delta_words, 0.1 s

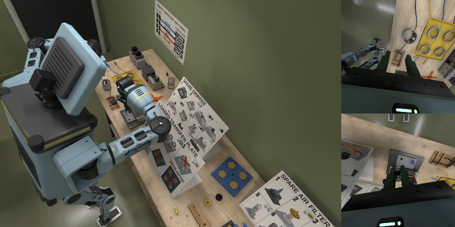R -179 1030 820, 0 100 0, -85 0 53, 15. L -387 998 1065, 1 100 0, 86 -1 51, 41. Base. Camera 1170, 5 79 62, 100 -6 0

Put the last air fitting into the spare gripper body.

R left 5 down 43 away 13 tipaway 1 ccw 3 close 14 L right 0 tipaway 0 B500500500
